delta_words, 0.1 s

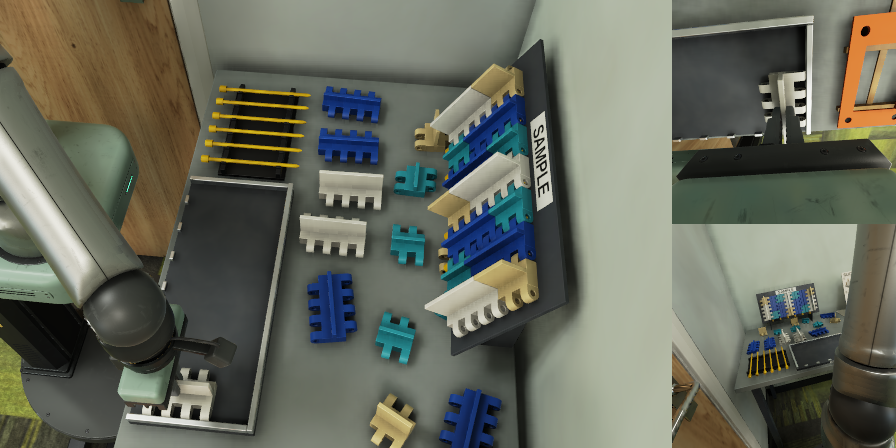R -205 818 282, 0 100 0, -10 0 -100, 5. Base. Camera 1695, 0 84 54, 100 0 0

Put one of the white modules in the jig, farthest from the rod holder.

R down 2 tipaway 0 open 21
